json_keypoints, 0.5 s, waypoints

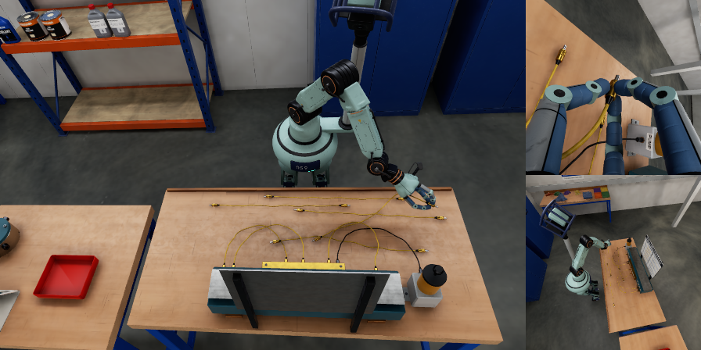R 425 460 148, 39 78 -50, 89 -16 43, 9, tips 0 -13 146, 9 5 145, -12 8 147. Base. Camera 1204 -18 1310, -62 -11 -78, -6 99 -10
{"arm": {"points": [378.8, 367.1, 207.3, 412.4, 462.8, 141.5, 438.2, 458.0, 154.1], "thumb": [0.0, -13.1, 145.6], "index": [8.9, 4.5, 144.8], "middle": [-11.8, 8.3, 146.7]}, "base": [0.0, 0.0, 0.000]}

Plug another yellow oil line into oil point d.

{"arm": {"points": [395.1, 306.9, 207.5, 460.1, 385.2, 143.1, 476.0, 376.6, 151.8], "thumb": [0.0, -9.1, 143.7], "index": [4.9, 2.5, 141.8], "middle": [-5.7, 5.4, 143.7]}, "base": [-0.4, -0.1, 0.000]}
